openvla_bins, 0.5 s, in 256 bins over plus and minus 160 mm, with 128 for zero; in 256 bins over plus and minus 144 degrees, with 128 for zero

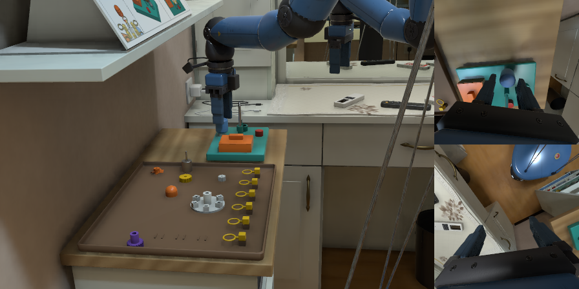R 366 -235 1534, 5 94 34, -48 32 -81, 94. L 14 -74 1371, 4 94 34, 41 -33 85, 45. Base. Camera 481, -5 -94 -34

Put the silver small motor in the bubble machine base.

128 128 128 128 128 128 255 146 135 76 127 91 114 107 128 128 128
